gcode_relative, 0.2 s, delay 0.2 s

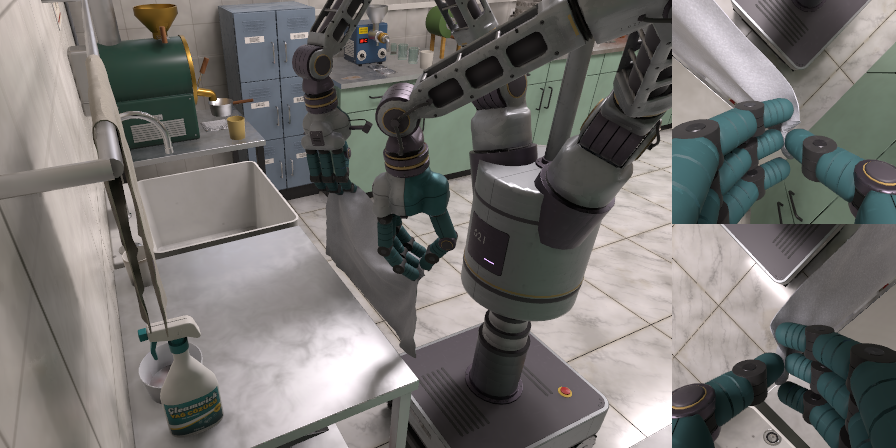R 508 -246 1088, -21 0 -98, 69 71 -15, 0, tips 0 -15 231, 37 4 233, 0 13 236, -37 5 233. L 511 157 1087, -20 0 -98, -69 71 15, 0, tips 0 16 231, 37 -3 233, 0 -12 235, -37 -5 233. Camera 1035 856 1695, -36 -78 -52, -91 42 0

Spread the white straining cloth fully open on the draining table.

T1 G91 G1 X2.2 Y0.5 Z-0.5 A0.0 B0.0 C0.0 S0.3
T2 G91 G1 X1.0 Y0.1 Z-1.5 A0.0 B0.0 C0.0 S0.2
